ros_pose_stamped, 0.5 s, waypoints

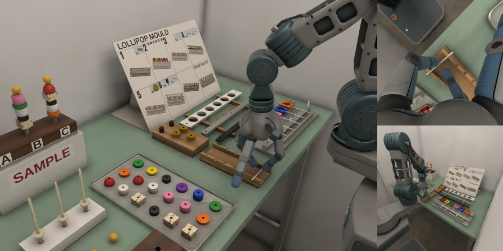R 406 85 904, -14 -1 -99, 99 2 -14, 15, tips 0 -17 157, 124 0 139, 0 17 157, -124 0 138. Base. Camera 143 758 1434, 51 -68 -52, -79 -62 4
pose: {position: {x: 0.4065, y: 0.0848, z: 0.9039}, orientation: {x: -0.699, y: -0.712, z: 0.053, w: 0.048}}
gripper: {position: 0.0150}
thumb: {thumb_x: 0.0000, thumb_y: -0.0168, thumb_z: 0.1573}
index: {index_x: 0.1236, index_y: 0.0000, index_z: 0.1386}
middle: {middle_x: 0.0000, middle_y: 0.0172, middle_z: 0.1575}
ring: {ring_x: -0.1238, ring_y: 0.0000, ring_z: 0.1384}
base: {forward: 0.0000, left: 0.0000, turn_left: 0.000}

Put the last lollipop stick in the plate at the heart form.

pose: {position: {x: 0.4058, y: 0.0856, z: 0.8811}, orientation: {x: -0.699, y: -0.712, z: 0.051, w: 0.047}}
thumb: {thumb_x: 0.0000, thumb_y: -0.0174, thumb_z: 0.1574}
index: {index_x: 0.1240, index_y: 0.0000, index_z: 0.1384}
middle: {middle_x: 0.0000, middle_y: 0.0171, middle_z: 0.1575}
ring: {ring_x: -0.1237, ring_y: 0.0000, ring_z: 0.1388}
